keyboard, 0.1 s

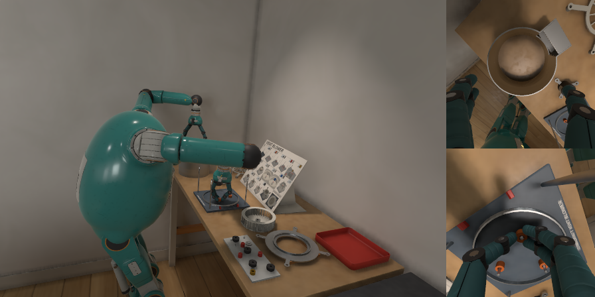R 28 573 1235, -4 100 6, -99 -5 11, 7, tips 0 -14 145, 12 11 146, -12 10 147. L -148 390 1667, 1 100 0, 95 -1 -32, 126, tips 0 75 145, 12 -74 147, -12 -74 147. Base. Camera 615, 2 25 97, 100 -8 0

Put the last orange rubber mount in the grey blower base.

R> f3 x7
